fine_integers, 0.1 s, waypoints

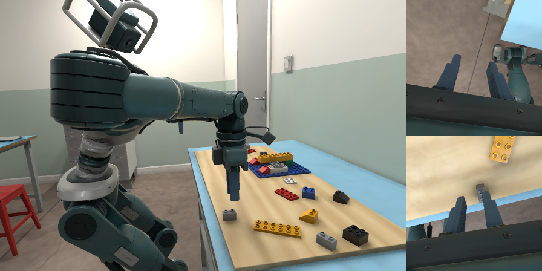R 289 -383 76, 1 0 -100, -22 -97 0, 27. L 328 398 90, 0 0 -100, -16 -99 0, 43. Base. Camera 80 -852 325, 28 94 -21, 95 -30 -5
28941,-38299,7571,31201,-3535,111,2658,32765,39822,8981,-31308,2579,-9,4256,0,0,0

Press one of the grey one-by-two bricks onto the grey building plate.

27508,-39221,5871,31191,-3537,41,2658,32840,39791,8963,-31327,2719,-51,4256,-15,3,0
